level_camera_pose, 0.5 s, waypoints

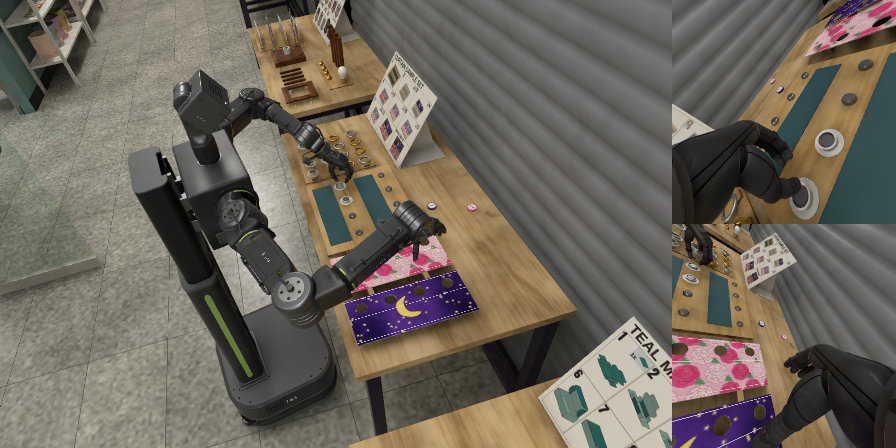R 114 868 784, 0 100 0, 52 0 85, 81, tips 13 -10 103, 18 89 104, 3 89 105, -11 90 102, -24 88 86. L -111 1013 1259, 1 100 0, -98 1 18, 22, tips 12 -22 104, 20 -57 105, 5 -57 105, -8 -34 55, -18 -33 50. Base. Camera 1065, -9 70 71, 99 13 0
R529717446500600500552500585081t500500500i500500500m500500500r500500500l500500500 L472753565501600500402501518022t500500500i500500500m500500500r500500500l500500500 B500500500

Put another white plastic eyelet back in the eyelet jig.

L464753601500600500402500518022
